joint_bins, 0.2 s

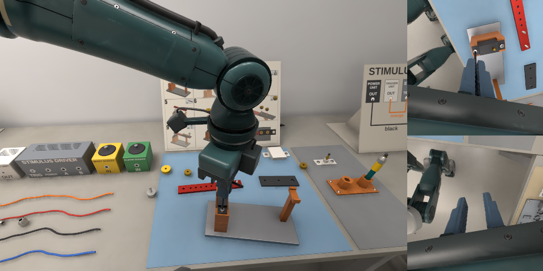R joints 85 114 -47 137 -58 114 13, 179 -397 1080, -1 0 -100, 30 -95 0, 26. L joints 131 -1 -111 102 130 -66 139, 326 -69 1014, 0 0 -100, 80 -59 0, 3. Torso joints 360. Base. Head -6 37. Camera 116 -9 1302, 79 -8 -60, -10 -100 0

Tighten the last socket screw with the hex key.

128 128 128 128 128 128 128 61 127 127 127 129 127 130 129 0 128 128 128 128 128 128
